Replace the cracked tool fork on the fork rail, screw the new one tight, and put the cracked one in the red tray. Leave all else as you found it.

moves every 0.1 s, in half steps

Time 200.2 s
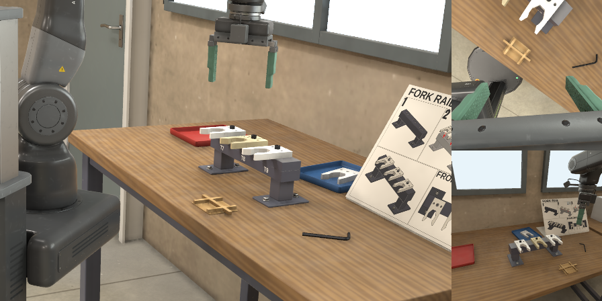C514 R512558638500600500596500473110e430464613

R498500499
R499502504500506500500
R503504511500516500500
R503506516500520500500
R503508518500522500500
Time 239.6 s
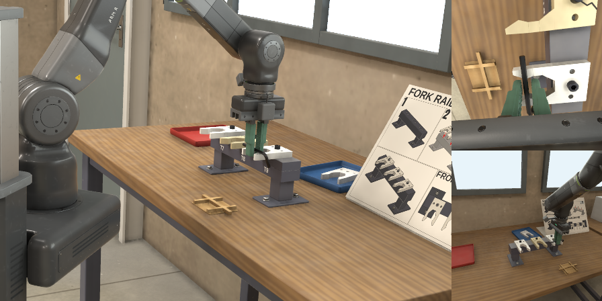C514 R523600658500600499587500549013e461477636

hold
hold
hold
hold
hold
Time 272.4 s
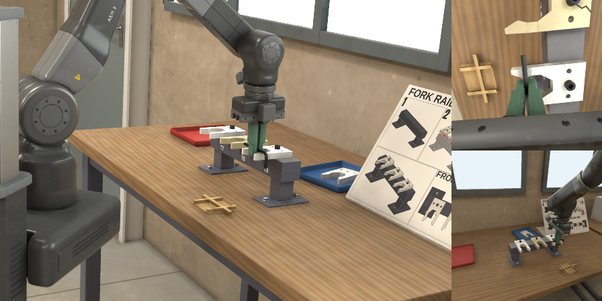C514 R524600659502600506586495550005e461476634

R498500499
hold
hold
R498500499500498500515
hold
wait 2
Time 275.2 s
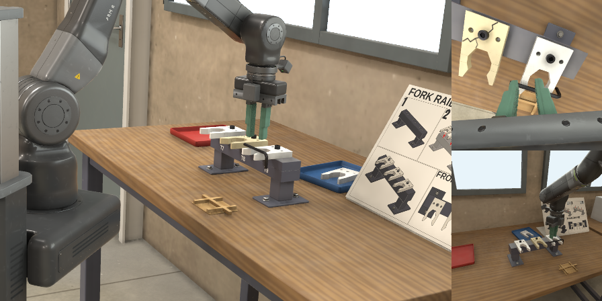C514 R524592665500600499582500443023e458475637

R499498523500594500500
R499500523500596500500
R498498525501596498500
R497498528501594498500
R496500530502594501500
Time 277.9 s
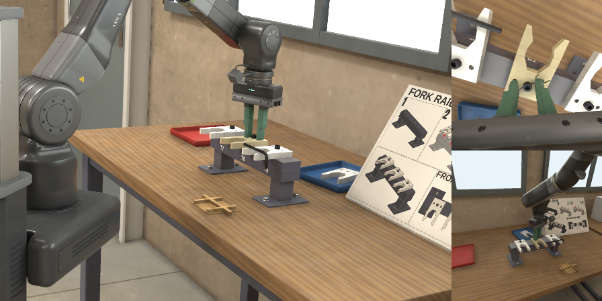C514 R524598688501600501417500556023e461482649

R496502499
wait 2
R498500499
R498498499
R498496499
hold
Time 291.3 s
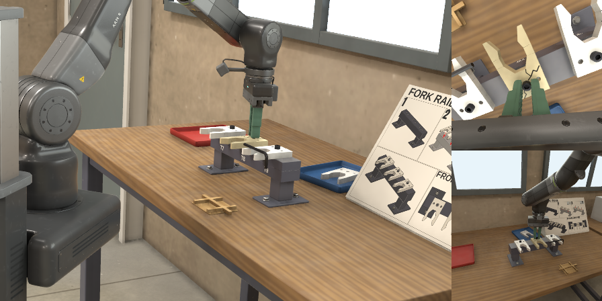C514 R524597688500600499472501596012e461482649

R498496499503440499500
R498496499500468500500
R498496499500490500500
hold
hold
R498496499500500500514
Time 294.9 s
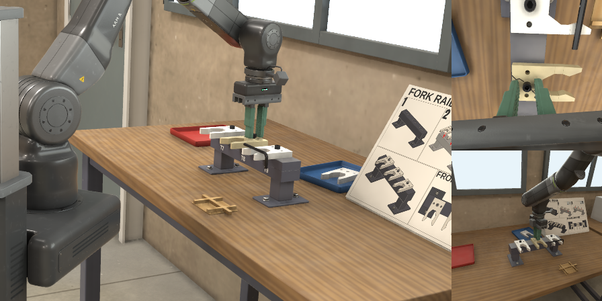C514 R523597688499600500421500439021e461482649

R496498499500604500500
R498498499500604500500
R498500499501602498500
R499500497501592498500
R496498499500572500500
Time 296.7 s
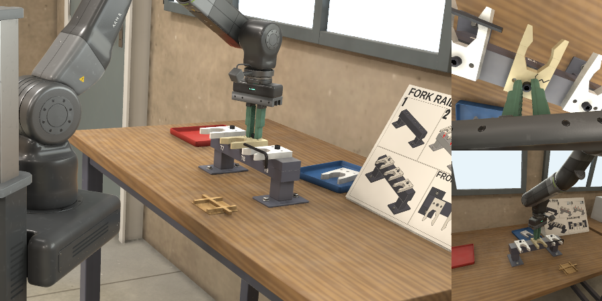C514 R523597688500600500415500553012e461482649

R499498497500442500500
R499498497500416500500
R498498499500402500500
R498498499500398500500
R498498499500398500500
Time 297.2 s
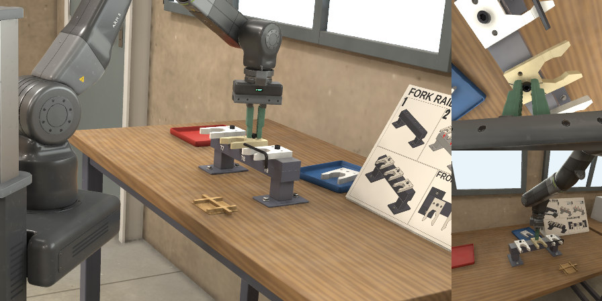C514 R523597688500600500401500488012e461482649

R498496499500396500500
R498496499500396500500
R498496499500396500500
R498496499500398500500
R498496499500398500500
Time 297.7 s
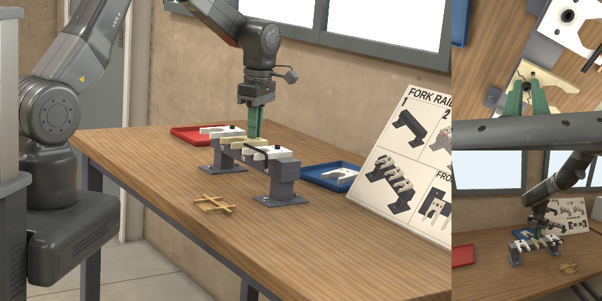C514 R523597687500600500463500407012e461482649

R498498499500396500500
R498498499500396500500
R499498497500398500500
R499498497500398500500
R499498497500396500500
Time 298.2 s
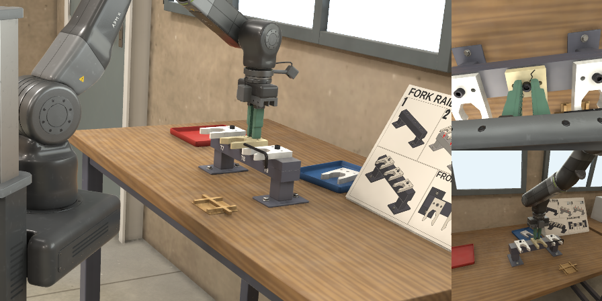C514 R523597687500600500556500417012e461482649

R499496497500396500500
R499496497500396500500
R499496497500398500500
R498496499500398500500
R496496499500396500500
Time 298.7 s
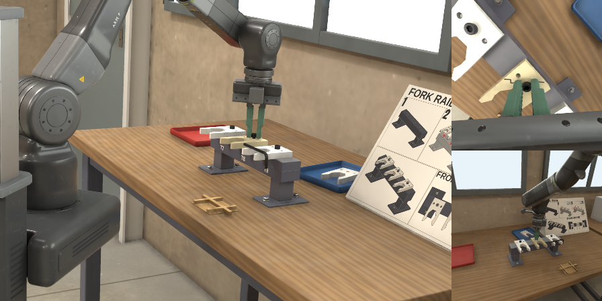C514 R524597687500600500600500491012e461482649

R496496499500396500500
R498496499500398500500
R498496499500398500500
R498496499500396500500
R498496499500396500500
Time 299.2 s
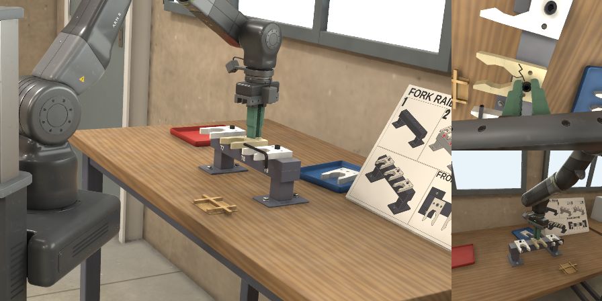C514 R524597688500600499555501583012e461482649

R498496499500396500500
R498496499502396501500
R499496497502398501500
R497496497501410498500
R499496497501430498500
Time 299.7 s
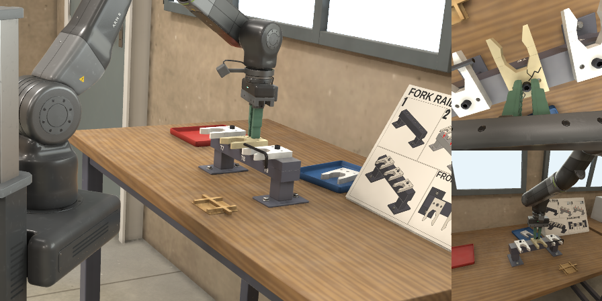C514 R524597688500600500465500594012e461482649

R496496499500454500500
R496496499500480500500
hold
hold
R499496497500500500514
R499496497500500500509
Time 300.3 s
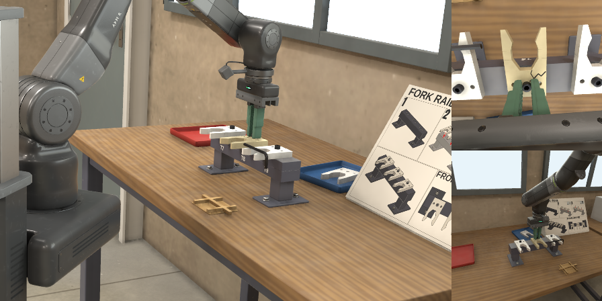C514 R524597688500600500446500584012e461482649

hold
hold
hold
hold
R496500499500504500500
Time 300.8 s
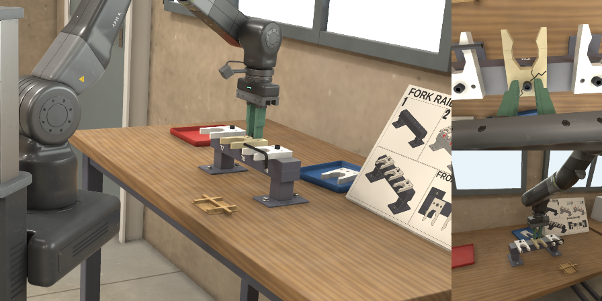C514 R524597688500600500447500585021e461482649

R496498499500522500500
R496498499500544500500
R498498499500572500500
R498498499500592500500
R499498497501600498500
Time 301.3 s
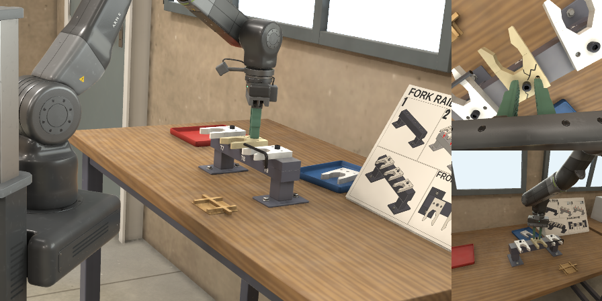C514 R524597688500600500505500600021e461482649

R497498497501604498500
R496498499500604500500
R496498499500602500500
R498498499500602500500
R498498499500604500500
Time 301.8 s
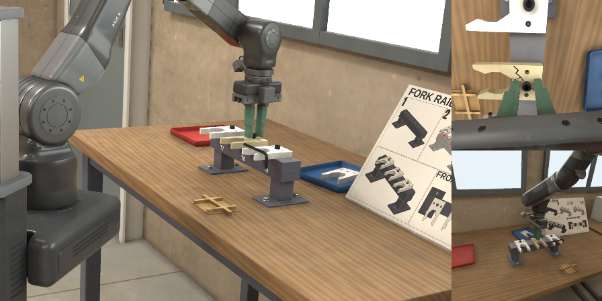C514 R524597688500600500585500552021e461482649

R496498499500604500500
R496498499500604500500
R498498499500604500500
R499498497500602500500
R499498497500602500500
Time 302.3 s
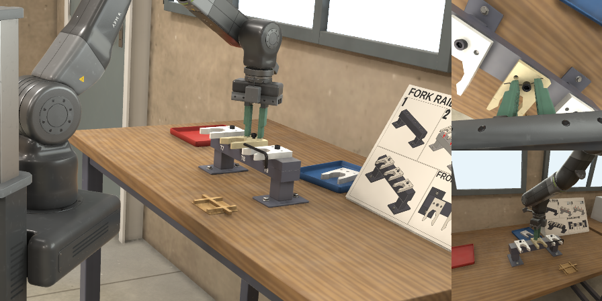C514 R524597687500600500591500458021e461482649

R496498499500604500500
R496498499500604500500
R496498499500602500500
R499498497500602500500
R499498497500604500500
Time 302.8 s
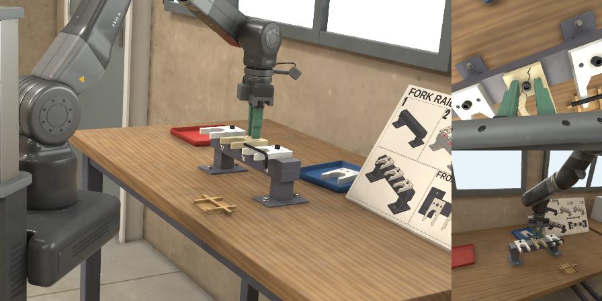C514 R523597687499600500526500403021e461482649

R498498499501604498500
R498498499501602498500
R496500499500602500500
R499500497500604500500
R498498499500604500500
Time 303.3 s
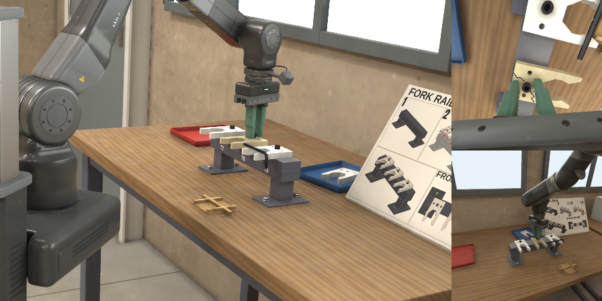C514 R523597687500600500427500432021e461482649

R498498499500602500500
R496498499500602500500
R496498499501604498500
R496498499501604498500
R499500497500600500500
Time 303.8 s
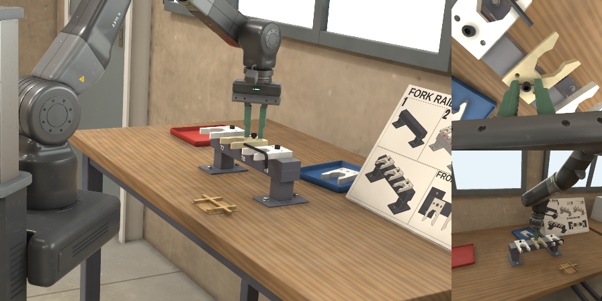C514 R523597688500600500402500522021e461482649

R499500497500582500500
R498498499500558500500
R496496499500530500500
R496498499501510498500
hold
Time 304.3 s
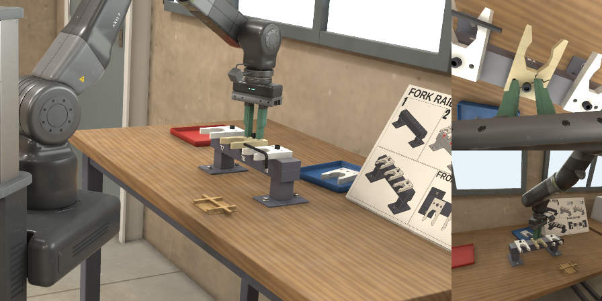C514 R523597688501600500417500556021e461482649

hold
R499498497500500500479
hold
hold
R496498499
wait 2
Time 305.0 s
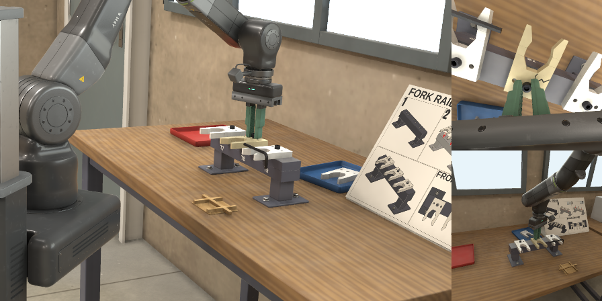C514 R523597688501600500417500556012e461482649

R499498497500496500500
R499498497500478500500
R499498497500454500500
R499496497500428500500
R498496499500408500500
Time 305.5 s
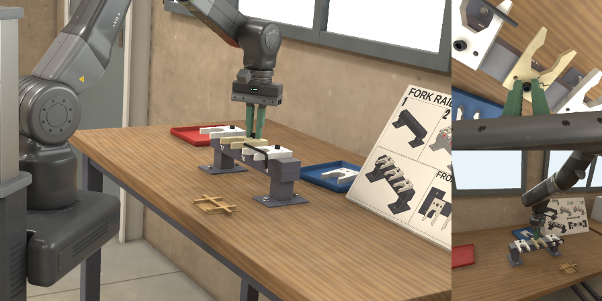C514 R523597688500600500403500526012e461482649

R498496499500398500500
R498496499500396500500
R498496499500398500500
R498496499500398500500
R498496499500396500500
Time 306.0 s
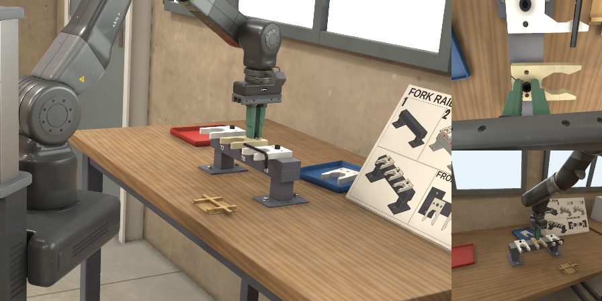C514 R523597688500600500418500443012e461482649

R498496499500396500500
R498496499500398500500
R496496499500398500500
R496496499500396500500
R496496499500396500500
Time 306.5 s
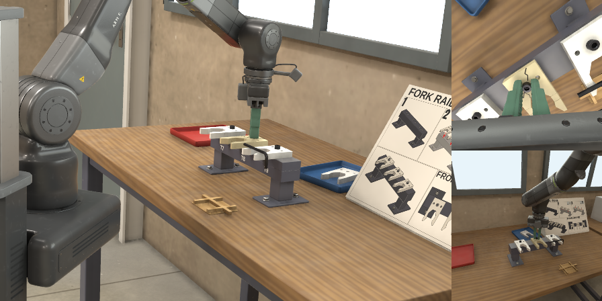C514 R523597687500600500511500401012e461482649

R496494499500396500500
R496494499500398500500
R496494499500398500500
R496494499500396500500
R497494497500396500500
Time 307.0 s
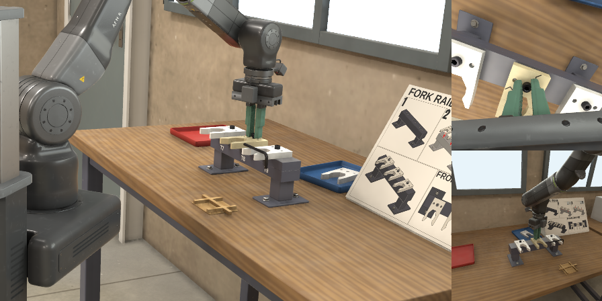C514 R524597687500600500589500454012e461482649

R497494497500398500500
R497494497500398500500
R496494499500396500500
R497494497500396500500
R497494497500396500500
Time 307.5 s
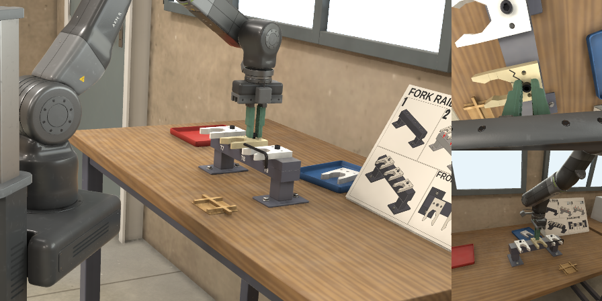C514 R524597688500600500588500548012e461482649

R499494497500398500500
R499494497500398500500
R499494497500396500500
R499494497500396500500
R499494497500398500500
